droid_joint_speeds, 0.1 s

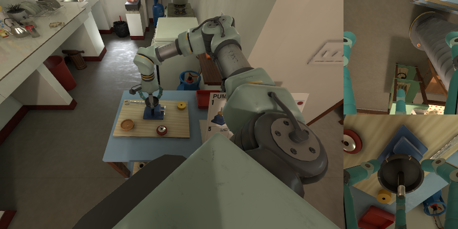R joints 96 45 -118 91 -108 78 -126, 528 -300 131, 0 0 -100, 84 -54 0, 71, tips 0 -44 145, 38 22 145, -38 22 144. L joints 126 47 -101 110 -102 119 -68, 421 231 428, 0 0 -100, 0 -100 0, 142, tips 0 82 147, 71 -41 147, -71 -41 147. Torso joints 499. Base. Head -41 53. Camera 83 -49 666, 45 -40 -80, -66 -75 0

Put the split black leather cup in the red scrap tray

[0.00, 0.00, 0.00, 0.00, 0.00, 0.00, 0.00, 0.61, 0.000, -0.044, 0.076, 0.016, 0.010, 0.073, -0.012, 0.009, 0.083, 0.00, 0.00, 0.00, 0.00, 0.00, 0.00, 0.00, 0.00, 0.000, 0.000, 0.000, 0.000, 0.000, 0.000, 0.000, 0.000, 0.000, 0.000, 0.000, 0.000, 0.00, 0.00, 0.00]
